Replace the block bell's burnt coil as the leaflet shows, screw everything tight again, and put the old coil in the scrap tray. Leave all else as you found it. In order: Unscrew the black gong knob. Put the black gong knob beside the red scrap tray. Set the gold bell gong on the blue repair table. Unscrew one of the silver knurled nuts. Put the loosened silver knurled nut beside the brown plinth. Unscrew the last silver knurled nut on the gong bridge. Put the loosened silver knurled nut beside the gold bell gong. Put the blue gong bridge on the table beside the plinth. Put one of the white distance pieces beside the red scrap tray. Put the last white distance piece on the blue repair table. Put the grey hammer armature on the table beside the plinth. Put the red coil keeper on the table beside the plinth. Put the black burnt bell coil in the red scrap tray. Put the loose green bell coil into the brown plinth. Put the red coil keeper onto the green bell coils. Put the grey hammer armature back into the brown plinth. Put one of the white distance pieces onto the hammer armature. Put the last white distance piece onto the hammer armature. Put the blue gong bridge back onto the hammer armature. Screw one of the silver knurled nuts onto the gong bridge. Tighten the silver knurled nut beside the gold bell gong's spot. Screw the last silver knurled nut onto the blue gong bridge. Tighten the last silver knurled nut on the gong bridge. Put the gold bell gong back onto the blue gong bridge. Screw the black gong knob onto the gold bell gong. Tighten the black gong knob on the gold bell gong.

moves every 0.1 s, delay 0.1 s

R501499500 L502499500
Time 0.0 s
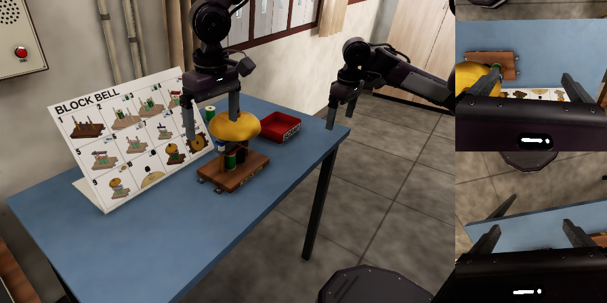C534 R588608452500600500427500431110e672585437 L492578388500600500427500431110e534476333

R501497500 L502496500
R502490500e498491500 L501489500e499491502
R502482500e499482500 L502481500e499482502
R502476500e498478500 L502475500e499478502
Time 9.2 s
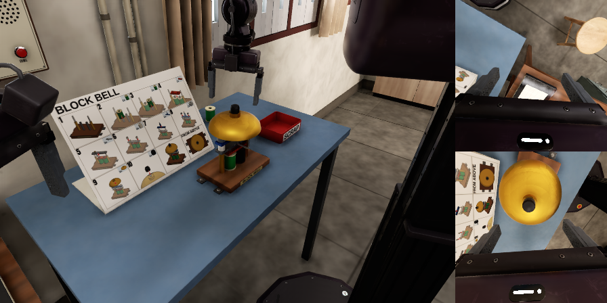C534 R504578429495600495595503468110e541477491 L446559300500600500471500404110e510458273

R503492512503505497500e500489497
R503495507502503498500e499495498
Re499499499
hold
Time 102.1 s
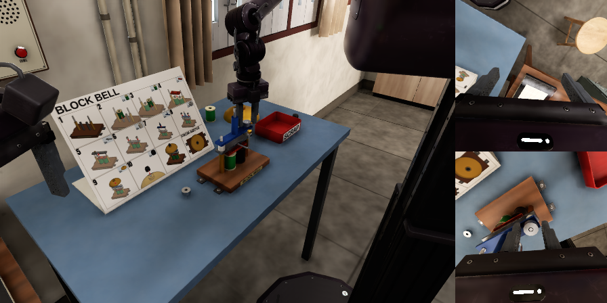C534 R515606446500600500595500531036e555506499 L446559300500600500471500404110e509457273

R501500500500558500500
R501500500500559500500
R501500500500559500500e502505500
R501500500500558500500
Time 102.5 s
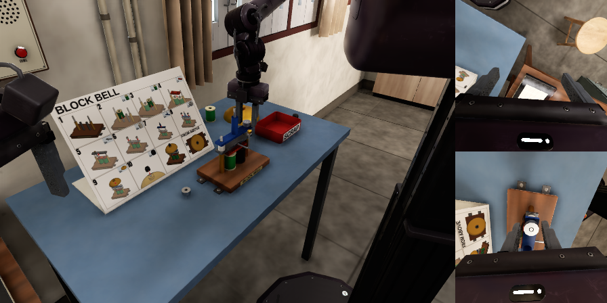C534 R515606446500600500583500445036e557509499 L446559300500600500471500404110e509457273

R501499500500559500480
R501500500500559500500
R501500500500554500500e501505499
R501499500500534500500
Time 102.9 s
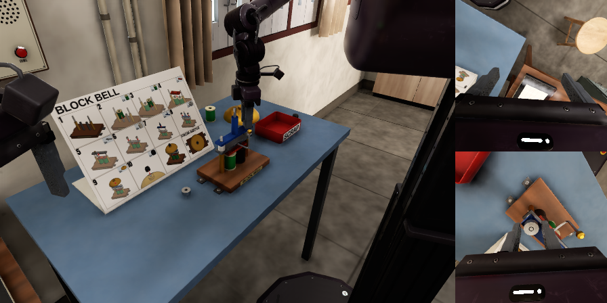C534 R514606446500600500510500400036e559512499 L446559300500600500471500404110e509457273

R501499500500508500500
R502499500500477500500
R502499500500453500500
R502499500500443500500e495494500
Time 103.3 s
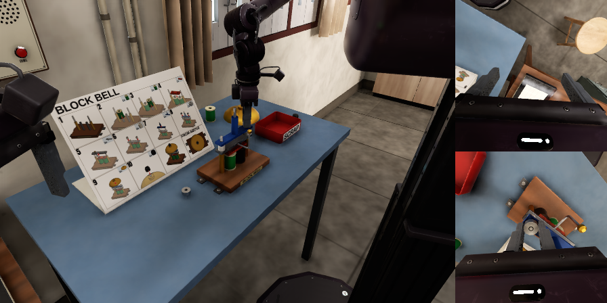C534 R514606446500600500515500401024e559512499 L446559300500600500471500404110e509457273

R502499501500441500500
R502499501500441500490e494492500
R501500501500441500500
R501500501500441500500
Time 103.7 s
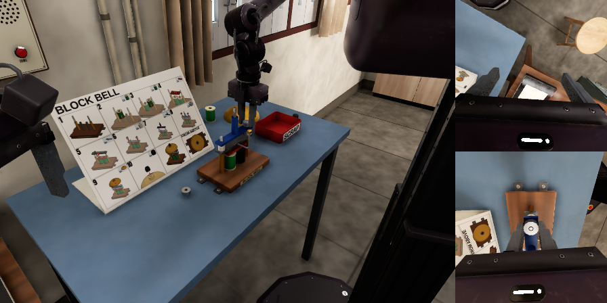C534 R515606445500600500587500450024e557509499 L446559300500600500471500404110e509457273

R501500501500441500500
R501500502500442500500e494492499
R500500502500442500500
R500500501500441500500
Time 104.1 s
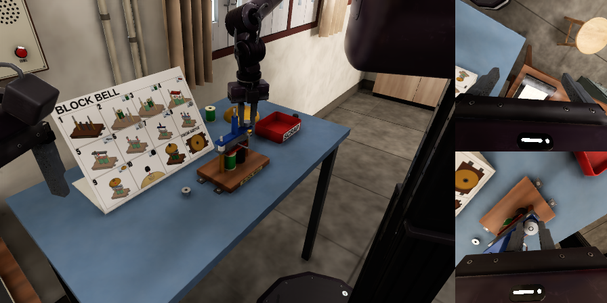C534 R515606445500600500593500536024e555506499 L446559300500600500471500404110e509457273

R500500501500441500500e493492499
R500500501500441500500
R500500501500441501500
R500500501500442501500e494491498
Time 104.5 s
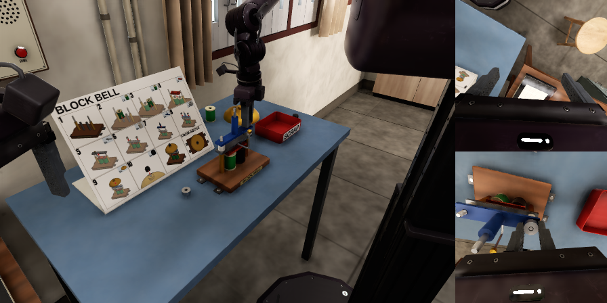C534 R515606446501600500530500596024e553503499 L446559300500600500471500404110e509457273

R500500500500442500500
R499500500500441500500
R499500500499441500500
R499500500499441500500
